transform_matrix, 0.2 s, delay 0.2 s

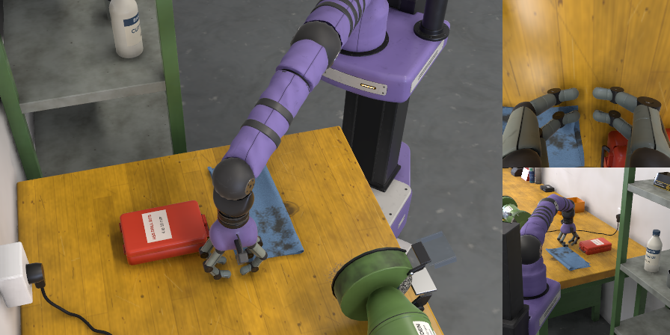R 757 70 3, 5 0 -100, 72 -69 4, 18, tips 18 -17 130, 18 17 131, -18 17 130, -18 -17 131. Camera 1510 580 1201, -60 -37 -71, -52 86 -1
matrix: 0.691 0.721 0.049 0.757 0.722 -0.692 -0.004 0.070 0.031 0.038 -0.999 0.003; gripper: 0.018; thumb: 0.018 -0.017 0.130; index: 0.018 0.017 0.131; middle: -0.018 0.017 0.130; ring: -0.018 -0.017 0.131

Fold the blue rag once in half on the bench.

matrix: 0.691 0.721 0.049 0.754 0.722 -0.692 -0.004 0.069 0.031 0.038 -0.999 0.030; gripper: 0.017; thumb: 0.018 -0.017 0.131; middle: -0.018 0.017 0.131; ring: -0.018 -0.017 0.130
